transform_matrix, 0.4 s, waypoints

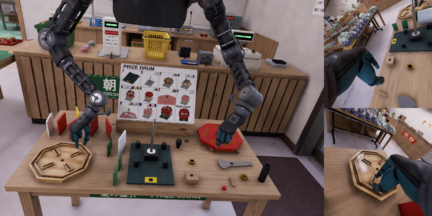R 298 -277 858, 9 -2 -100, 68 -73 7, 10, tips 17 29 124, 16 65 128, 6 44 66, -10 41 59. L 387 340 974, 0 0 -100, -65 76 0, 17, tips 15 -24 124, 15 -70 125, 6 -43 74, -10 -41 66. Base. Camera 1124 -11 1516, -88 9 -47, 5 99 10
right matrix: 0.731 0.677 0.088 0.298 0.680 -0.733 -0.016 -0.277 0.054 0.072 -0.996 0.858; gripper: 0.010; thumb: 0.017 0.029 0.124; index: 0.016 0.065 0.128; middle: 0.006 0.044 0.066; ring: -0.010 0.041 0.059
left matrix: -0.758 -0.653 0.000 0.387 -0.653 0.758 -0.001 0.340 0.000 -0.001 -1.000 0.974; gripper: 0.017; thumb: 0.015 -0.024 0.124; index: 0.015 -0.070 0.125; middle: 0.006 -0.043 0.074; ring: -0.010 -0.041 0.066
base: 0.000 0.000 0.000

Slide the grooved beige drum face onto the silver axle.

right matrix: 0.439 0.894 0.084 0.296 0.897 -0.442 0.011 -0.265 0.047 0.071 -0.996 0.953; gripper: 0.000; thumb: 0.015 0.033 0.124; index: 0.016 0.053 0.126; middle: 0.007 0.044 0.074; ring: -0.010 0.040 0.066
left thumb: 0.016 -0.024 0.124
